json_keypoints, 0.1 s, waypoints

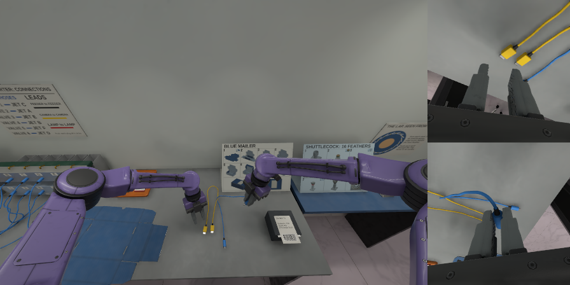R 466 -151 208, -9 17 -98, -87 -49 0, 13. L 442 69 97, -31 -15 -94, 44 -90 0, 29. Base. Head 0 38. Camera 137 0 784, 79 0 -62, 0 -100 0
{"right": {"points": [476.7, -172.0, 325.5, 479.8, -143.1, 208.0, 451.3, -159.2, 207.8]}, "left": {"points": [479.0, 86.8, 210.0, 452.5, 47.0, 97.2, 430.9, 91.5, 97.4]}, "base": [0.0, 0.0, 0.000], "head": [0.000, 0.665]}

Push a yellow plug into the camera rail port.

{"right": {"points": [476.0, -174.8, 330.0, 476.9, -149.8, 212.2, 458.1, -157.4, 212.2]}, "left": {"points": [479.4, 71.4, 194.0, 448.7, 32.5, 81.5, 431.5, 83.1, 81.4]}, "head": [-0.014, 0.660]}
